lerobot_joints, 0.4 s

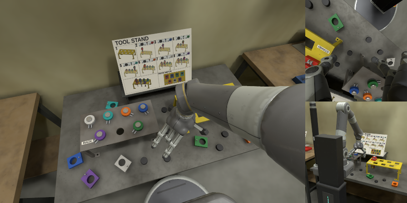R joints 6 4 3 134 -13 49 -137, 423 -21 223, 1 0 -100, -53 85 -1, 102, tips 0 -70 176, 30 125 157, 0 56 178, -30 125 156. Torso joints 755. Base. Camera 222 151 839, 52 -14 -84, -27 -96 0
{"j1.pos": 6.1, "j2.pos": 4.2, "j3.pos": 3.1, "j4.pos": 133.5, "j5.pos": -13.4, "j6.pos": 48.8, "j7.pos": -137.1, "grip.pos": 67, "thumb_x.pos": 0.0, "thumb_y.pos": -69.6, "thumb_z.pos": 176.2, "index_x.pos": 30.3, "index_y.pos": 124.8, "index_z.pos": 156.7, "middle_x.pos": 0.0, "middle_y.pos": 56.2, "middle_z.pos": 177.8, "ring_x.pos": -30.3, "ring_y.pos": 125.2, "ring_z.pos": 156.3, "t1.pos": 755.5, "forward.pos": 0.0, "left.pos": 0.0, "turn_left.pos": 0.0}

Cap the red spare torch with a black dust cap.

{"j1.pos": 3.2, "j2.pos": 5.4, "j3.pos": 6.1, "j4.pos": 143.4, "j5.pos": -9.7, "j6.pos": 36.2, "j7.pos": -134.5, "grip.pos": 47, "thumb_x.pos": 0.0, "thumb_y.pos": -55.3, "thumb_z.pos": 176.2, "index_x.pos": 30.3, "index_y.pos": 124.5, "index_z.pos": 156.5, "middle_x.pos": 0.0, "middle_y.pos": 36.3, "middle_z.pos": 162.6, "ring_x.pos": -30.3, "ring_y.pos": 125.2, "ring_z.pos": 156.3, "t1.pos": 755.4, "forward.pos": 0.0, "left.pos": 0.0, "turn_left.pos": 0.0}
